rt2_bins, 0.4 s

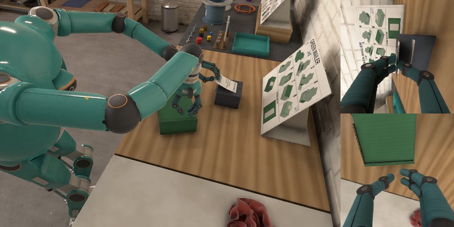R 584 -133 136, 0 0 -100, 100 -3 0, 12, tips 0 -15 145, 12 14 146, -12 14 147. L 771 94 113, 85 -40 -34, -31 15 -94, 0, tips 0 6 143, 12 -7 145, -12 -7 145. Base. Camera 423 -755 742, 12 71 -70, 99 -15 1

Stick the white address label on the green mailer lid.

0 128 128 128 128 128 128 231 128 128 128 128 128 128 128 128 128 131 126 144 128 128 128 255 128 128 128 128 128 128 128 128 128 128 128 128
